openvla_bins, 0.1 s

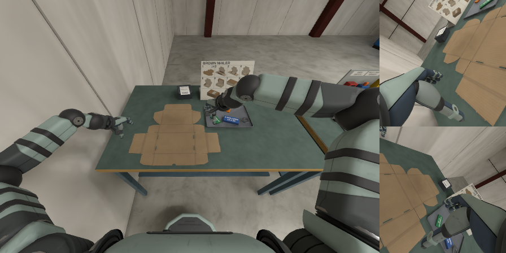R 97 -55 604, -3 62 78, -29 -75 59, 81, tips 13 -10 103, 18 89 104, 3 90 105, -11 90 102. L -350 18 702, 1 63 78, -23 76 -61, 81, tips 13 10 103, 18 -89 104, 3 -89 105, -11 -90 102. Base. Head 0 50. Camera 1557, 0 -64 -77

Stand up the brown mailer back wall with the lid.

127 132 137 129 126 128 255 128 128 128 128 128 128 128 128 128 128 128 128 128 128 128 128 128 128 255 128 128 128 128 128 128 128 128 128 128 128 128 128 128 128 128 128
